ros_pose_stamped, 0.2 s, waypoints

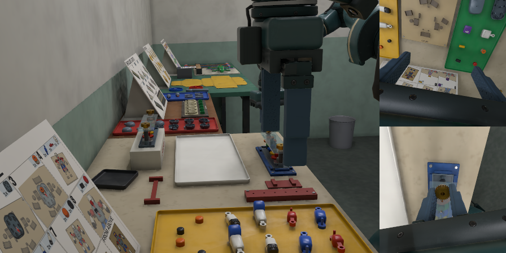R 289 -458 81, 0 0 -100, -95 -31 0, 23. L 426 376 305, 0 0 -100, 0 100 0, 110. Base. Camera 514 790 429, 2 -97 -26, -100 -1 -4
right_pose: {position: {x: 0.2888, y: -0.4578, z: 0.0815}, orientation: {x: 0.808, y: -0.589, z: 0.000, w: 0.000}}
right_gripper: {position: 0.0231}
left_pose: {position: {x: 0.4257, y: 0.3755, z: 0.3053}, orientation: {x: 0.000, y: 1.000, z: 0.000, w: 0.000}}
left_gripper: {position: 0.1100}
base: {forward: 0.0000, left: 0.0000, turn_left: 0.000}

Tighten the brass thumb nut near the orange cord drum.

right_pose: {position: {x: 0.2887, y: -0.4580, z: 0.0816}, orientation: {x: 0.718, y: -0.696, z: 0.000, w: 0.000}}
right_gripper: {position: 0.0000}
left_pose: {position: {x: 0.4256, y: 0.3756, z: 0.3052}, orientation: {x: 0.000, y: 1.000, z: 0.000, w: 0.000}}
base: {forward: 0.0000, left: -0.0002, turn_left: 0.000}
